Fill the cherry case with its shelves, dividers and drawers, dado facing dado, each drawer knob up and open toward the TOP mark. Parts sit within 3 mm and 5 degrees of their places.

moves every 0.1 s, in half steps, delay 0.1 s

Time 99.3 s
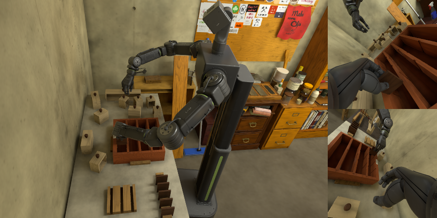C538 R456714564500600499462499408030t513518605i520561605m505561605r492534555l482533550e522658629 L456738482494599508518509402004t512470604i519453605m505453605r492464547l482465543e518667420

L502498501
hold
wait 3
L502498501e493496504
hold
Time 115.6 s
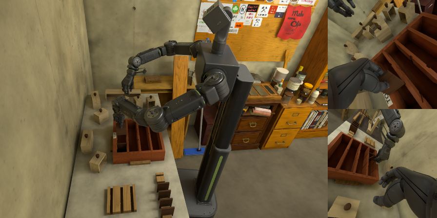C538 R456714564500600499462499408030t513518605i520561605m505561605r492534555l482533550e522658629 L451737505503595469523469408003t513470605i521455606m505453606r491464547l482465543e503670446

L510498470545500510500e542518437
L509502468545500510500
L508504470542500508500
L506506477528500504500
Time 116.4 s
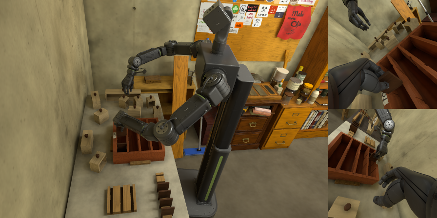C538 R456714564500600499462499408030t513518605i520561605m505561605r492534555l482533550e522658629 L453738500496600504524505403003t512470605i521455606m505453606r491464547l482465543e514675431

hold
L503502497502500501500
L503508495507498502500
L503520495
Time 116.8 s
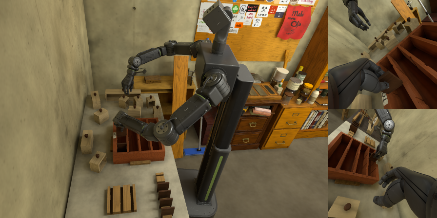C538 R456714564500600499462499408030t513518605i520561605m505561605r492534555l482533550e522658629 L453739499496600505525506403003t512470605i521455606m505453606r491464547l482465543e515675431

L503532497
L504542501
L502548501
L502550499
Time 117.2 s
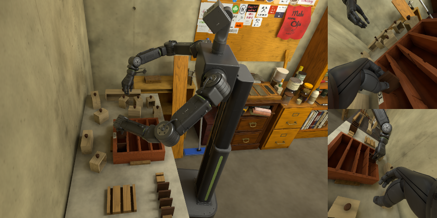C538 R456714564500600499462499408030t513518605i520561605m505561605r492534555l482533550e522658629 L453744499495600507525508404003t512470605i521455606m505453606r491464547l482465543e515678433

L502546499
L504540499
L504534499
L502524499
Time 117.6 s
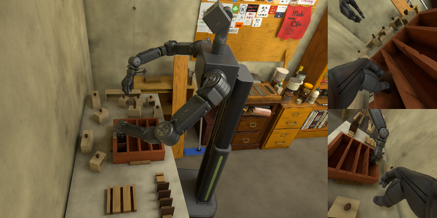C538 R456714564500600499462499408030t513518605i520561605m505561605r492534555l482533550e522658629 L453753499495600507525508404003t512470605i521455606m505453606r491464547l482465543e516682438

L502516499
hold
hold
hold
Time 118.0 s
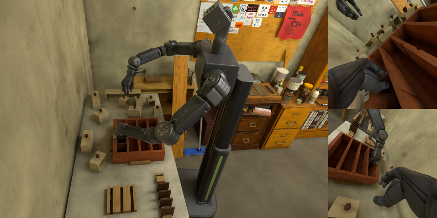C538 R456714564500600499462499408030t513518605i520561605m505561605r492534555l482533550e522658629 L453755499495600507525508404003t512470605i521455606m505453606r491464547l482465543e516683439

Lt501491497i498505498m500504498
Lt500497499i499502499m500501499
Lt500501500i500499500m500499500
Lt500501500i500499500
Lt500502500i500498500m500498500
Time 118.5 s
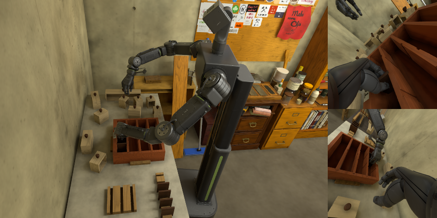C538 R456714564500600499462499408030t513518605i520561605m505561605r492534555l482533550e522658629 L453755499495600507525508404006t512472605i520453606m505452606r491464547l482465543e516683439

Lt500502500i500497500m500497500
Lt500505500i500493500m500494500r500501501l500500501
Lt501509500i500488500m500490500r500502503
Lt501507500m500492500r500502505l500502504
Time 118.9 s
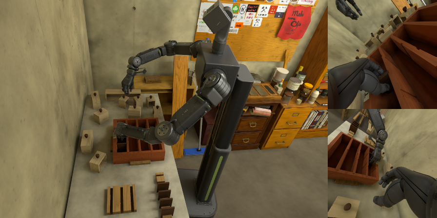C538 R456714564500600499462499408030t513518605i520561605m505561605r492534555l482533550e522658629 L453755499495600507525508404018t512477605i520447606m505446606r492465548l481465543e516683439

Lt500504499i500495499l500501503
Ll501501504
Lr500500502l501501503
L502494499
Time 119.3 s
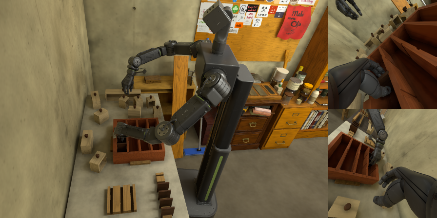C538 R456714564500600499462499408030t513518605i520561605m505561605r492534555l482533550e522658629 L453755499495600507525508404026t512481604i520442605m505441606r492466552l482467547e516683439

L502470499t500499500r500500502
L505440496r500500502l500500501
L516412485l500500501e500458439
L533402465500502500500l500500501
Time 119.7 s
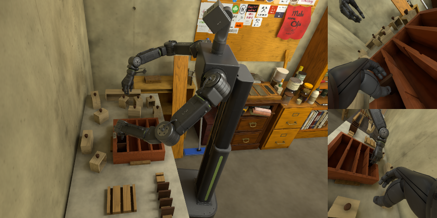C538 R455714564500600499462499408030t513518605i520561605m505561605r492534555l482533550e522658629 L453749499495600507525508404026t512480604i520442605m505441606r492467555l482467549e516682437

L560422430499502498500
L585450399499504496500
L601478378497504497500
L607490370497506497500
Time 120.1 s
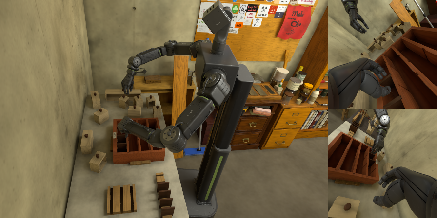C538 R456714564500600499462499408030t513518605i520561605m505561605r492534555l482533550e522658629 L462737487495600506524507403025t512480604i520442605m505441606r492466555l482467550e522674421

L610498367497506497500
L610500367496506495500
L610502367
L610502365496504495500
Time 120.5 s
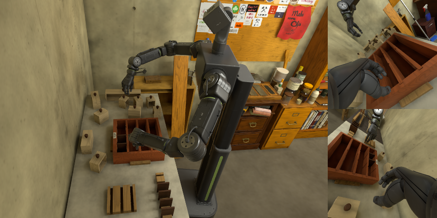C538 R456713564500600499462499408030t513518605i520561605m505561605r492534555l482533550e522658629 L480737465496600504522505402025t512480604i520442605m505441606r492466555l482467550e538666404

L612502364497504497500
L612502364497504497500
L612502366497504497500
L611502368495506497500
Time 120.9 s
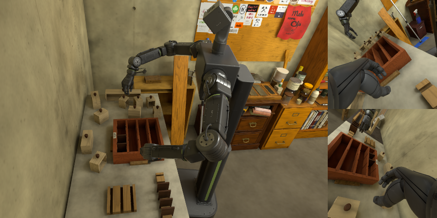C538 R456713564500600499462499408030t513518605i520561605m505561605r492534555l482533550e522658629 L498737442498600502520503402025t512480604i520442605m505441606r492466555l482467550e554652395

L603510377
L590520391495504497500
L564536427
L536544460
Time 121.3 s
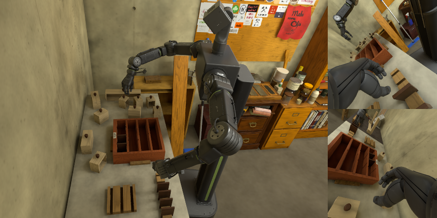C538 R456713564500600499462499408030t513518605i520561605m505561605r492534555l482533550e522658629 L516740421499600500517500402025t512480604i520442605m505441606r492466555l482467550e562638392

L515538487
hold
hold
hold
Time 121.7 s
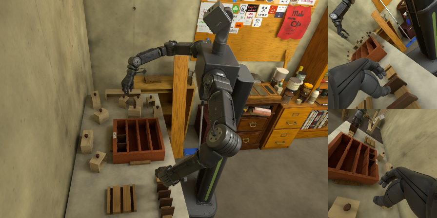C538 R455714563500600499462499408030t513518605i520561605m505561605r492534555l482533550e522658629 L517745419500600500517500401025t512480604i520442605m505441606r492466555l482467550e561642392

hold
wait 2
L501498504
hold
hold
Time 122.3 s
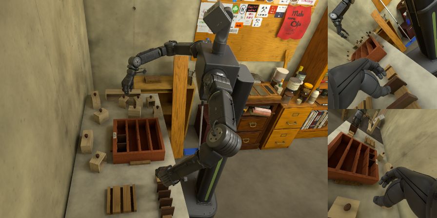C538 R456713564500600499462499408030t513518605i520561605m505561605r492534555l482533550e522658629 L517745419500600500517500401025t512480604i520442605m505441606r492466555l482467550e561642392

hold
hold
L501514504
L502528506
L502540506
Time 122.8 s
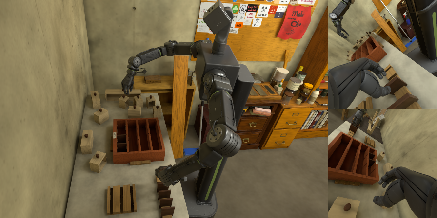C538 R456713564500600499462499408030t513518605i520561605m505561605r492534555l482533550e522658629 L517745419500600500517500401025t512480604i520442605m505441606r492466555l482467550e561642392

L501542504t500498500i500502500m500503499
L502540501t500496500i500504500m500506499
L502534501i500504500m500505500
L502522501t500496500i500504500m500504500
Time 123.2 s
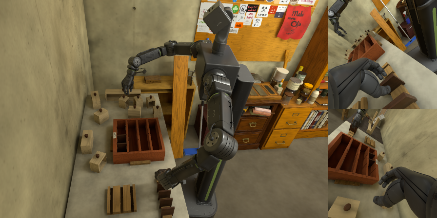C538 R456713564500600499462499408030t513518605i520561605m505561605r492534555l482533550e522658629 L517753420500600500517500401020t512477604i520444605m505445605r492466555l482467550e560650393

L502510501t500497500i500504500m500504500
Lt500497500i500504500m500505500
Lt500496500i500504500m500504500
Lt500496500i500504500m500505500
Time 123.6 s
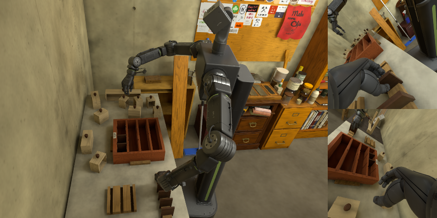C538 R456713564500600499462499408030t513518605i520561605m505561605r492534555l482533550e522658629 L517755420500600500517500401012t513474604i520448605m505449605r492466555l482467550e560651394

Lt500496500i500505500m500505500
Lt500496500i500505500m500505500
Lt500501500i500505500m500499500
Lt500496499i499502500m500502499
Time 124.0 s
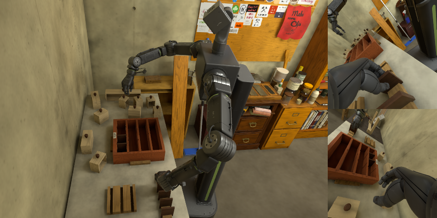C538 R456713564500600499462499408030t513518605i520561605m505561605r492534555l482533550e522658629 L517755420500600500517500401005t513471605i520453606m505454606r492466555l482467550e560651394

L502496501t501487496i498504498m499506497r500500499l500500499
L502482501t502479492i498507496m499510495r500500497l501500498
L502464501t503478491i498509496m499510495
L502438501i498510496m500511495l501500498
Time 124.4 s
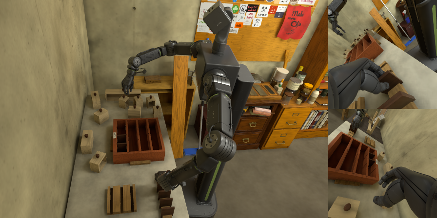C538 R456714564500600499462499408030t513518605i520561605m505561605r492534555l482533550e522658629 L517754420500600500517500401003t512470604i520454605m505454605r492466553l482467549e560649393

L502418501r500500498l501500498
L502406501t502480492r500500498
L502408501r500500498l500500498
L502422501
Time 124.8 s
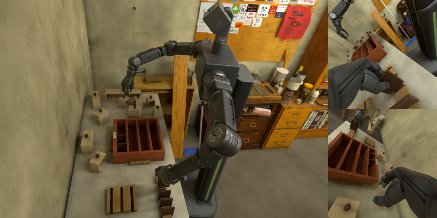C538 R456713564500600499462499408030t513518605i520561605m505561605r492534555l482533550e522658629 L517743420499600499517499402002t513470604i520454605m508455606r492467551l483467547e562640392

L502440501m497511494r500500498l500500498
L502464501e508480500
Le508496500
hold
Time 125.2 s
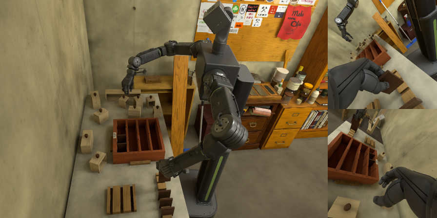C538 R456713564500600499462499408030t513518605i520561605m505561605r492534555l482533550e522658629 L517732420500600499517499402002t513470604i520454605m508455606r492467549l482467544e564630391

Li498509496r500499499l500499499
hold
hold
L488498522498500499500t502481492i498508497r500499499l500499499
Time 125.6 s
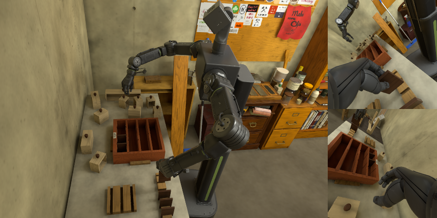C538 R456713564500600499462499408030t513518605i520561605m505561605r492534555l482533550e522658629 L517731420500600500517500401002t513470604i520455605m508455606r492466548l482467544e564630391

L472496544496500499500t501483494i498506498m497509495
L450496578493502498500t501485495
L434496601491502498500t501487496i499505498m497508496r499499499l500499500
L423496617489500497500t501488496m498507496
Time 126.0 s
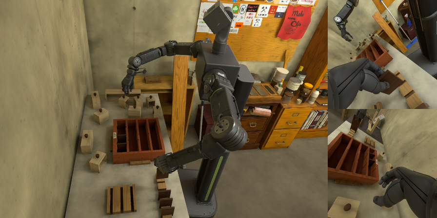C538 R456713564500600499462499408030t513518605i520561605m505561605r492534555l482533550e522658629 L514731426501600498517498401003t513470605i520454606m507455605r492465547l482466543e563633391

L417494625487500498500m498506497
L416494630485500498500t501488496i499505498r500499500
L414494630485500500500t500489496i499504498
L414494630485498500500m500505497
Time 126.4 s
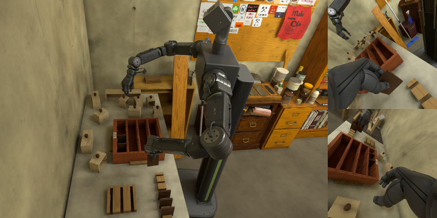C538 R456713564500600499462499408030t513518605i520561605m505561605r492534555l482533550e522658629 L500731446503600491515490402003t513470605i520454605m505455605r491464547l482465543e555649394

L413496628487498500500m500505498
L414498630487500498500
L414498630487500498500t500490497
L414498630485500498500m500506497
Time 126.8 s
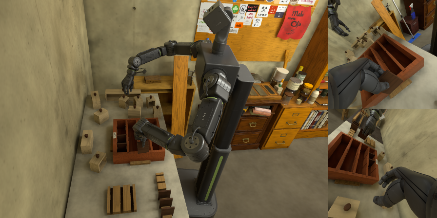C538 R456713564500600499462499408030t513518605i520561605m505561605r492534555l482533550e522658629 L484731470505598482515482403003t513470604i520453605m505454606r491464547l482465543e534670409

L414496630485500498500e385540618
L416498630487502500500i499504499e385518624
L419498625487502500500e390496627
L423502617487502500500e405488629
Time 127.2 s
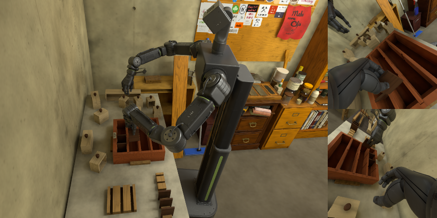C538 R456714564500600499462499408030t513518605i520561605m505561605r492534555l482533550e522658629 L470731489506597475515474405004t513470605i520453605m505455605r491464547l482465543e520675424

L430506607489500499500
L440510593489500499500
L450512582492500500500
L456512570494500500500
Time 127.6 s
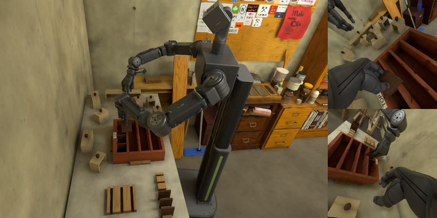C538 R455714564500600499462499408030t513518605i520561605m505561605r492534555l482533550e522658629 L458731508508595468514467407004t513470605i520453605m505455605r491464547l482465543e505673446

L463516559494500502500e472482594
L468514547496502501500e475476583
L476514537496502501500e482478572
L484508522
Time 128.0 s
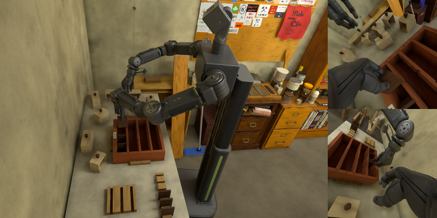C538 R456714564500600499462499408030t513518605i520561605m505561605r492534555l482533550e522658629 L451734519508593464514463408004t513470605i520453605m505455605r491464547l482465543e500670462

hold
hold
hold
hold
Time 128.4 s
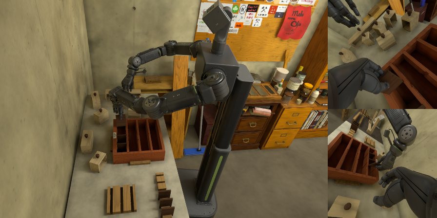C538 R456714564500600499462499408030t513518605i520561605m505561605r492534555l482533550e522658629 L448735522508593463513463408004t513470605i520453605m505455605r491464547l482465543e499669468

hold
L504498499
hold
L504498499499502498500
L504500499500508492500
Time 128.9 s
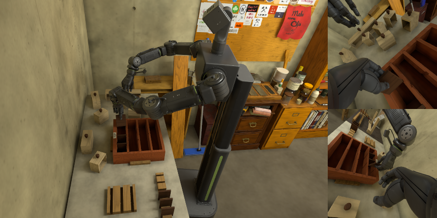C538 R456714564500600499462499408030t513518605i520561605m505561605r492534555l482533550e522658629 L448735522508593463513463408004t513470605i520453605m505455605r491464547l482465543e499669468

L504502499499512490500
L504506499
L504506499
L501506498
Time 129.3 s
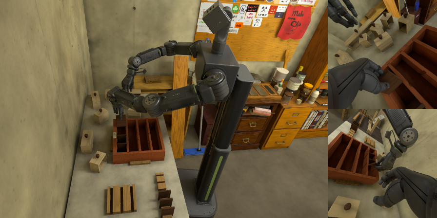C538 R456714564500600499462499408030t513518605i520561605m505561605r492534555l482533550e522658629 L448736522510592462507462408004t513470605i520453605m505455605r491464547l482465543e499668471

L501504496t499490497
L499504496501502498500
L499502498501504498500
L500500500501506498500
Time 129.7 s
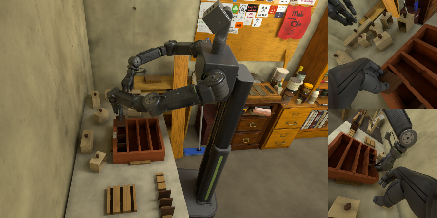C538 R456714564500600499462499408030t513518605i520561605m505561605r492534555l482533550e522658629 L448737522511592463506462408004t512470605i520454605m505454605r491464547l482465543e499668473

L501498502499508498500
L500498500499510498500
L502498499499508498500
hold
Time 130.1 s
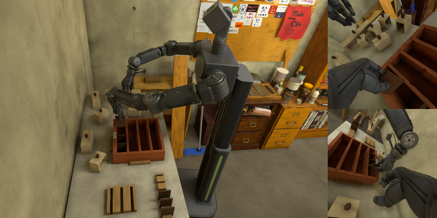C538 R456714564500600499462499408030t513518605i520561605m505561605r492534555l482533550e522658629 L447737523510592462500462408004t512470605i520454605m505455605r491464547l482465543e499667478

hold
hold
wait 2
L503498495
L505496494
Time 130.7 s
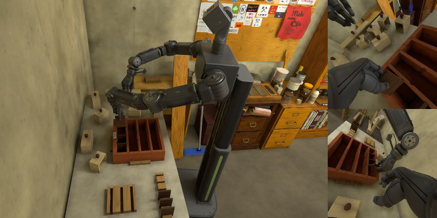C538 R456714564500600499462499408030t513518605i520561605m505561605r492534555l482533550e522658629 L447737523510592462499462408004t512470605i520454605m505455605r491464547l482465543e499667478

hold
hold
hold
L503498497
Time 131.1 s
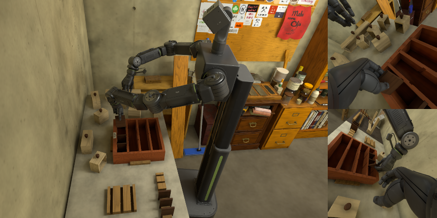C538 R456714564500600499462499408030t513518605i520561605m505561605r492534555l482533550e522658629 L447737522510592462499462408004t512470605i520454605m505454605r491464547l482465543e499667477

hold
L503498497
L505498496504500501500
L505500496506500505500
L507500496504500507500
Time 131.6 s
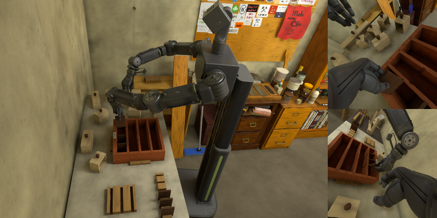C538 R456714564500600499462499408030t513518605i520561605m505561605r492534555l482533550e522658629 L447737522510592462499462407004t512470605i520454605m505454605r491464547l482465543e499667477

L510500497503500510500e500504471
L510500497502500512500
L508502500500498513500
L506502500500494508500
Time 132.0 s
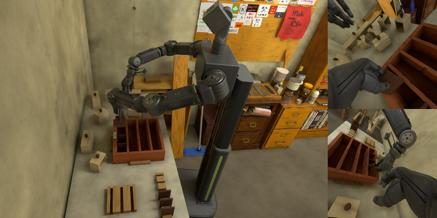C538 R456714564500600499462499408030t513518605i520561605m505561605r492534555l482533550e522658629 L448737522506593464501464407004t512470605i520454605m505454605r491464547l482465543e499668472

L504500501500490506500
L504498501504490505500
L504498499507490504500
L507496489518494505500
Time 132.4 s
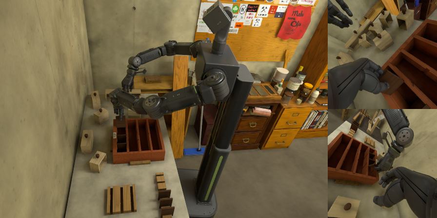C538 R456714564500600499462499408030t513518605i520561605m505561605r492534555l482533550e522658629 L448738523503593464507464407004t512470605i520454605m505454605r491464547l482465543e499669468

L507496483530496508500
L509496474540498509500
L510498470545500510500
L509500468545502510500
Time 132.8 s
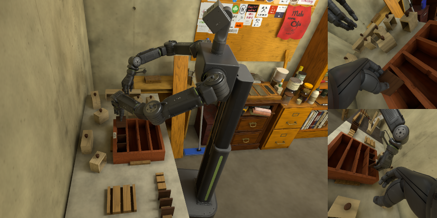C538 R456714564500600499462499408030t513518605i520561605m505561605r492534555l482533550e522658629 L449737521500597478511478403004t512470605i520453605m505454605r491464547l482465543e502672459

L510504470540502509500
L506504477529500506500
hold
hold
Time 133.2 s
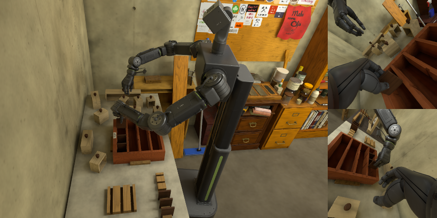C538 R456714564500600499462499408030t513518605i520561605m505561605r492534555l482533550e522658629 L450738517495600501511501401004t512470605i520453605m505455605r491464547l482465543e508678448

hold
hold
hold
L503504497502500499500
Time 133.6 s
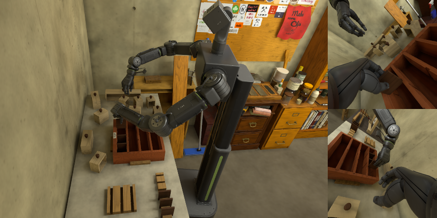C538 R456714564500600499462499408030t513518605i520561605m505561605r492534555l482533550e522658629 L450738517495600503511504401004t512470605i520453605m505455605r491464547l482465543e509679448

L505510494504498499500
L505522496
L503532497
L504542499
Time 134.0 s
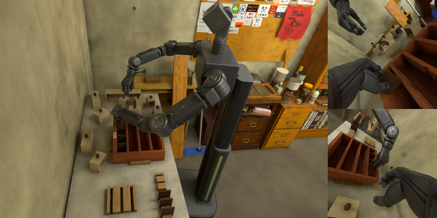C538 R456714564500600499462499408030t513518605i520561605m505561605r492534555l482533550e522658629 L450740517496600505512505401004t512470605i520453605m505455605r491464547l482465543e509679448

L504548499
L502550499
L503548497
L503542497
